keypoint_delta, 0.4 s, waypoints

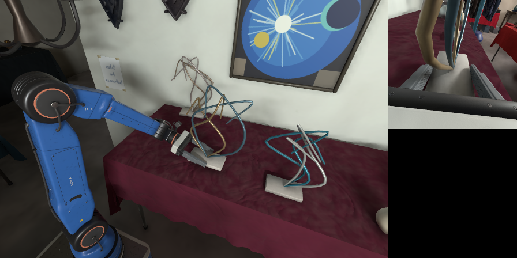R 69 638 663, 87 32 -38, -40 -1 -92, 90. Camera 684, 0 58 81, 100 -1 0

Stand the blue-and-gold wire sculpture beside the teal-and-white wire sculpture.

R508501494496497489503497508
